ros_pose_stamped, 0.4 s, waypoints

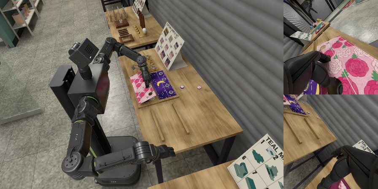R 470 -420 198, 0 0 -100, 82 57 0, 81, tips 13 -10 103, 18 89 104, 3 89 105, -11 90 102, -24 88 86. L 358 291 41, 1 -2 -100, -32 95 -3, 32, tips 13 -17 104, 20 -64 105, 5 -59 104, -9 -36 47, -19 -36 42. Base. Camera 499 -860 1065, -12 71 -70, 99 4 -13
right_pose: {position: {x: 0.4696, y: -0.4205, z: 0.1977}, orientation: {x: -0.466, y: -0.885, z: 0.000, w: 0.000}}
right_gripper: {position: 0.0806}
right_thumb: {thumb_x: 0.0126, thumb_y: -0.0103, thumb_z: 0.1033}
right_index: {index_x: 0.0177, index_y: 0.0890, index_z: 0.1043}
right_middle: {middle_x: 0.0033, middle_y: 0.0895, middle_z: 0.1053}
right_ring: {ring_x: -0.0105, ring_y: 0.0899, ring_z: 0.1022}
right_little: {little_x: -0.0237, little_y: 0.0878, little_z: 0.0858}
left_pose: {position: {x: 0.3578, y: 0.2907, z: 0.0409}, orientation: {x: -0.165, y: 0.986, z: -0.013, w: 0.002}}
left_gripper: {position: 0.0318}
left_thumb: {thumb_x: 0.0127, thumb_y: -0.0173, thumb_z: 0.1039}
left_index: {index_x: 0.0198, index_y: -0.0644, index_z: 0.1053}
left_middle: {middle_x: 0.0055, middle_y: -0.0591, middle_z: 0.1042}
left_ring: {ring_x: -0.0085, ring_y: -0.0363, ring_z: 0.0469}
left_little: {little_x: -0.0187, little_y: -0.0356, little_z: 0.0423}
base: {forward: 0.0000, left: 0.0000, turn_left: 0.000}

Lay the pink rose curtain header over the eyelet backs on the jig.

right_pose: {position: {x: 0.4696, y: -0.4205, z: 0.1977}, orientation: {x: -0.472, y: -0.882, z: 0.000, w: -0.002}}
left_pose: {position: {x: 0.3579, y: 0.2909, z: 0.0340}, orientation: {x: -0.165, y: 0.986, z: -0.012, w: 0.002}}
left_gripper: {position: 0.0170}
left_thumb: {thumb_x: 0.0136, thumb_y: -0.0238, thumb_z: 0.1031}
left_index: {index_x: 0.0190, index_y: -0.0589, index_z: 0.1049}
left_middle: {middle_x: 0.0054, middle_y: -0.0598, middle_z: 0.1040}
left_ring: {ring_x: -0.0086, ring_y: -0.0364, ring_z: 0.0469}
left_little: {little_x: -0.0172, little_y: -0.0342, little_z: 0.0437}
base: {forward: -0.0001, left: -0.0002, turn_left: -0.001}
